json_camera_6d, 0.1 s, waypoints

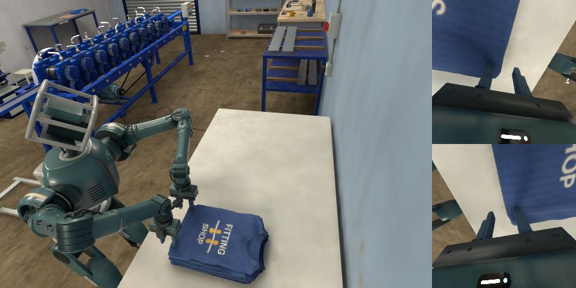R -183 378 1084, 4 81 59, 96 13 -24, 41. L -131 274 1223, 5 81 58, -96 -12 25, 38. Base. Camera 1817, -7 -81 -58
{"right": {"position": [-0.183, 0.378, 1.084], "rotation": [0.274, -0.578, 0.769, 0.961, 0.130, -0.245], "gripper": 0.041}, "left": {"position": [-0.131, 0.274, 1.223], "rotation": [-0.271, 0.572, -0.774, -0.961, -0.123, 0.247], "gripper": 0.038}, "base": [0.000, 0.000, 0.000]}

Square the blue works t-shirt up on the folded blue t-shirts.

{"right": {"position": [-0.184, 0.352, 1.065], "rotation": [0.273, -0.576, 0.770, 0.960, 0.114, -0.255], "gripper": 0.041}, "left": {"position": [-0.131, 0.251, 1.205], "rotation": [-0.272, 0.573, -0.773, -0.960, -0.107, 0.258], "gripper": 0.041}, "base": [0.001, 0.000, 0.000]}
